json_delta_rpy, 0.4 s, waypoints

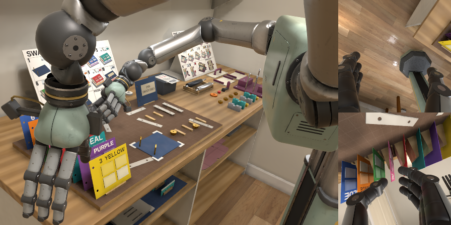R 631 -83 128, 26 84 -49, -83 45 33, 21, tips 0 -23 145, 23 16 147, 0 16 147, -23 16 147. L 494 402 269, 0 0 -100, 0 -100 0, 126, tips 0 76 145, 23 -74 147, 0 -74 147, -23 -74 147. Base. Camera 307 786 610, 9 -90 -43, -98 -16 14

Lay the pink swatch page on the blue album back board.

{"right": {"position": {"x": 11.9, "y": 13.8, "z": -16.3}, "rotation": {"roll": 1.9, "pitch": -2.1, "yaw": 0.5}, "grip": 0.09, "thumb": {"thumb_x": 0.0, "thumb_y": 8.3, "thumb_z": -2.3}, "index": {"index_x": 0.0, "index_y": -4.1, "index_z": -1.1}, "middle": {"middle_x": 0.0, "middle_y": -4.1, "middle_z": -1.1}, "ring": {"ring_x": 0.0, "ring_y": -4.1, "ring_z": -1.1}}, "left": {"position": {"x": 0.0, "y": 0.6, "z": -0.1}}, "base": {"forward": 0.0, "left": -0.1, "turn_left": 0.0}}
